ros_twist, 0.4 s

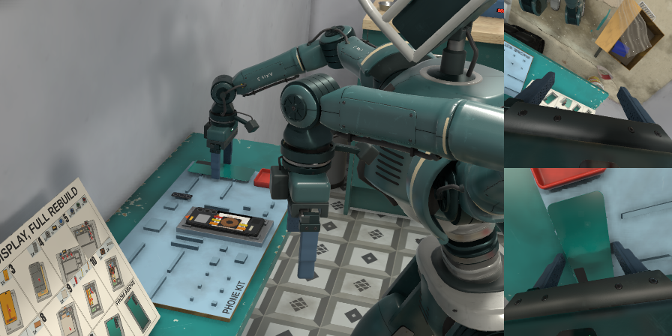R 376 -580 808, 0 0 -100, 35 94 0, 84. L 307 282 1098, 0 0 -100, 0 100 0, 110. Base. Camera 456 1147 1625, -8 -90 -43, -100 7 4

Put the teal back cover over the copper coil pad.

right_twist: {linear: {x: 0.000, y: 0.000, z: -0.001}, angular: {x: 0.00, y: 0.00, z: 0.02}}
right_gripper: {position: 0.069}
left_twist: {linear: {x: 0.000, y: 0.000, z: 0.000}, angular: {x: 0.00, y: 0.00, z: 0.00}}
left_gripper: {position: 0.110}
cmd_vel: {linear: {x: 0.000, y: 0.000}, angular: {z: 0.000}}
